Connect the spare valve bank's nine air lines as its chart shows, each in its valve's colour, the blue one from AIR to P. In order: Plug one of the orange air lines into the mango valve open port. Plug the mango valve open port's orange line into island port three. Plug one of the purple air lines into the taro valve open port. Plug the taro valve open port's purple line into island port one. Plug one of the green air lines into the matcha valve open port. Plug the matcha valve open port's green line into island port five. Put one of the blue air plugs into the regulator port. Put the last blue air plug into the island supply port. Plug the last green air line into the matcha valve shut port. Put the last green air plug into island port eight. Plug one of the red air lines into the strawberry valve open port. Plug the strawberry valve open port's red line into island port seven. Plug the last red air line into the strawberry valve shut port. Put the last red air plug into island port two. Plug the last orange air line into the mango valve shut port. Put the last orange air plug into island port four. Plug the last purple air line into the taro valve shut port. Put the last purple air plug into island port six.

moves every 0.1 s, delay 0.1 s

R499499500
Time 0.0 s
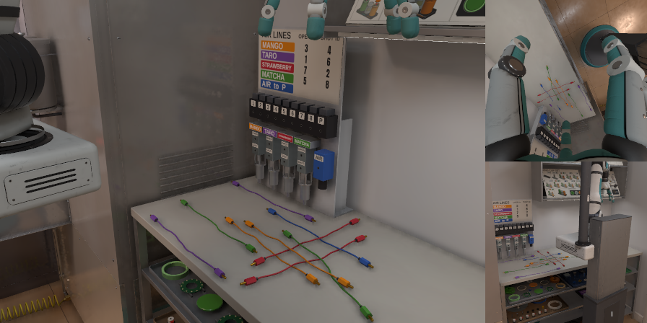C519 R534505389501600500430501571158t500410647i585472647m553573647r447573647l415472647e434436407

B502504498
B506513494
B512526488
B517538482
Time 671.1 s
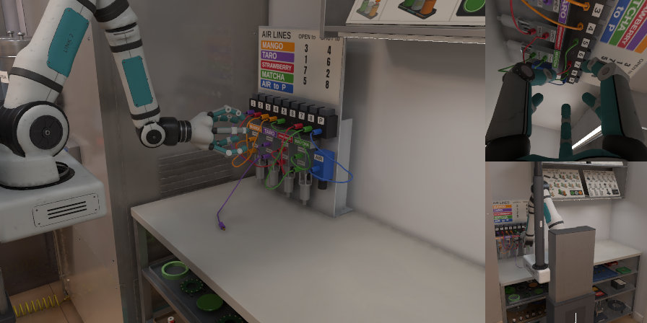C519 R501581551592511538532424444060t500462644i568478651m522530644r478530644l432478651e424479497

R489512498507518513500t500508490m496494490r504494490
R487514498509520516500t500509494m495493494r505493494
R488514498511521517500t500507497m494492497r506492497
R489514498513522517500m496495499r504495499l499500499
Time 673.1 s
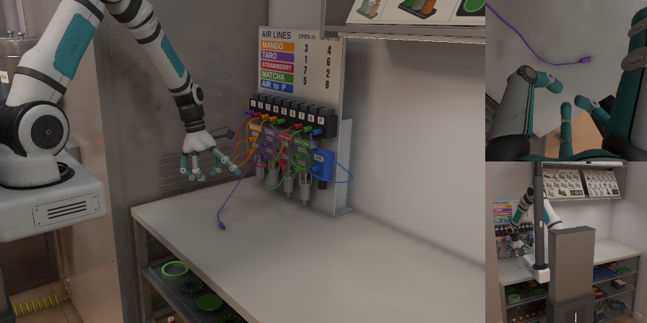C519 R477620557517598490421507440027t500478632i613464629m512518632r487517632l387463629e426483504

R489526513509521510500
R492520510507517508500
R494514506505512506500
R497507503503506503500
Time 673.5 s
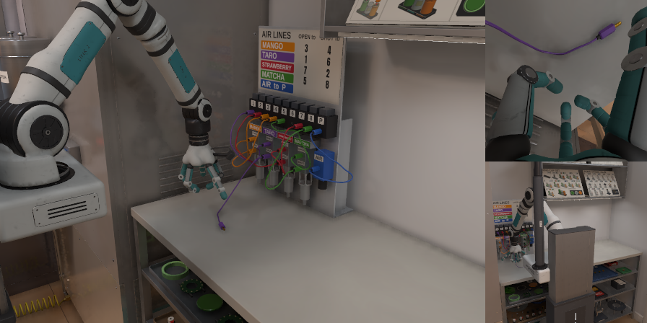C519 R472631563501600498406501466027t500478632i613464629m512518632r487517632l387463629e433490510

hold
R499499499500500500500
hold
hold
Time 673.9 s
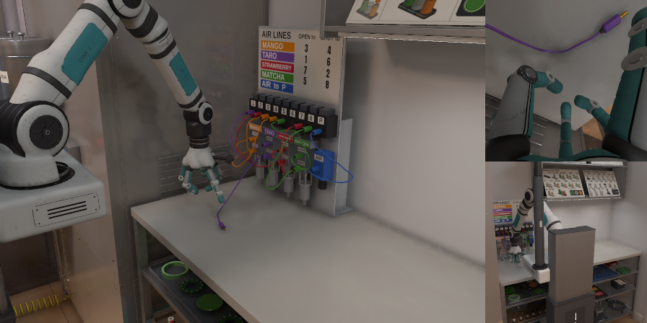C519 R472632564500600500405500470027t500478632i613464629m512518632r487517632l387463629e434491511

B500499500
B500491500
B499476499
B499461499
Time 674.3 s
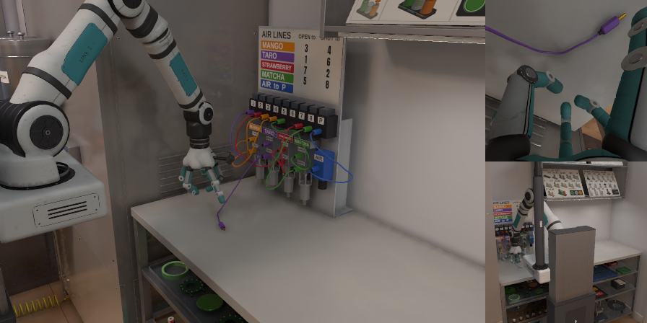C519 R473632562500600499405500469027t500478632i613464629m512518632r487517632l387463629e435491510

B499451498
B499448498
B499453499
B499464499
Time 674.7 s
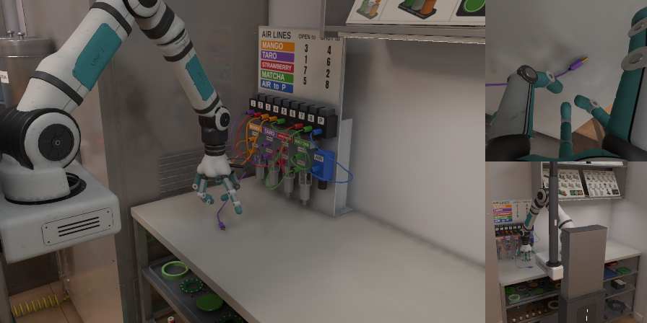C519 R486632543500600500405500470027t500478632i613464629m512518632r487517632l387463629e446491493

B499480499
hold
hold
hold
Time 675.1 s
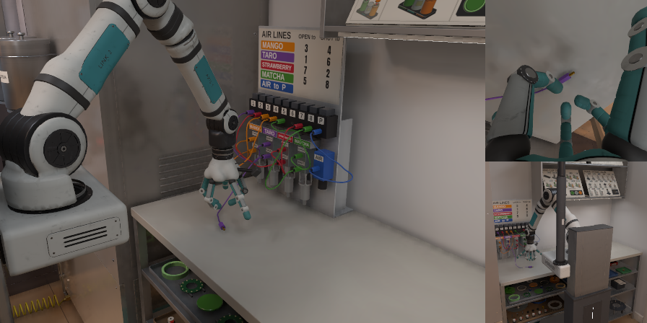C519 R490632537500600500405500470027t500478632i613464629m512518632r487517632l387463629e452491485

hold
hold
hold
hold
